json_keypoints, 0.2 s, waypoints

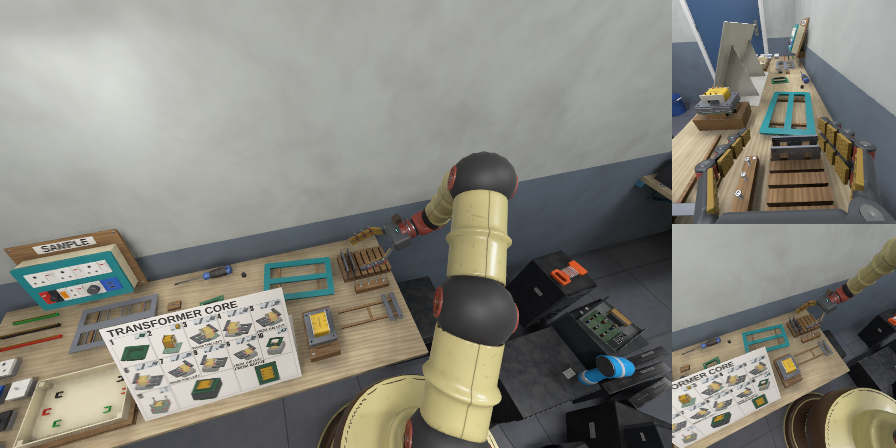R 576 -27 881, -3 92 -40, 100 4 0, 106. Base. Camera 55 170 1669, 64 -15 -75, -22 -97 0
{"arm": {"points": [580.2, -137.3, 928.8, 513.5, -29.6, 880.9, 639.0, -25.1, 881.0]}, "base": [0.0, 0.0, 0.000]}

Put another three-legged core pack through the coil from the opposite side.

{"arm": {"points": [594.2, -145.7, 892.8, 528.4, -32.3, 858.8, 654.0, -28.9, 859.6]}, "base": [0.6, -0.9, 0.000]}
